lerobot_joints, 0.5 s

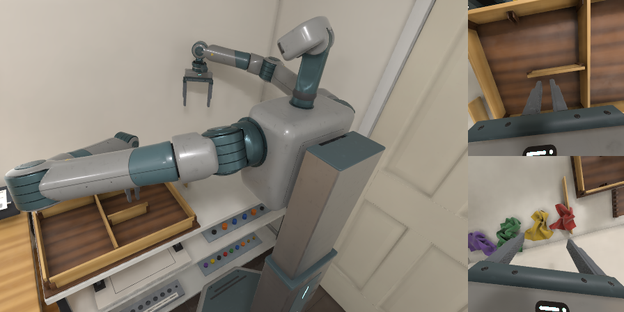R joints 95 14 -86 68 -84 96 -103, 711 -50 323, -4 5 -100, 39 92 3, 109. L joints 63 69 -85 123 71 -78 55, 454 378 86, 0 0 -100, 1 100 0, 20. Torso joints 799. Base. Camera -352 576 855, 63 -55 -56, -59 -80 12
{"right_j1.pos": 94.9, "right_j2.pos": 14.5, "right_j3.pos": -85.8, "right_j4.pos": 67.9, "right_j5.pos": -84.5, "right_j6.pos": 95.7, "right_j7.pos": -103.1, "right_grip.pos": 85, "left_j1.pos": 63.2, "left_j2.pos": 69.0, "left_j3.pos": -84.7, "left_j4.pos": 122.6, "left_j5.pos": 70.9, "left_j6.pos": -78.4, "left_j7.pos": 54.7, "left_grip.pos": 16, "t1.pos": 798.6, "forward.pos": 0.0, "left.pos": 0.0, "turn_left.pos": 0.0}

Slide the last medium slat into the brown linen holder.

{"right_j1.pos": 90.9, "right_j2.pos": 13.4, "right_j3.pos": -86.2, "right_j4.pos": 68.4, "right_j5.pos": -85.1, "right_j6.pos": 90.6, "right_j7.pos": -81.2, "right_grip.pos": 74, "left_j1.pos": 65.6, "left_j2.pos": 52.4, "left_j3.pos": -84.4, "left_j4.pos": 117.7, "left_j5.pos": 70.4, "left_j6.pos": -84.5, "left_j7.pos": 64.1, "left_grip.pos": 17, "t1.pos": 800.5, "forward.pos": 0.1, "left.pos": 0.1, "turn_left.pos": 0.0}
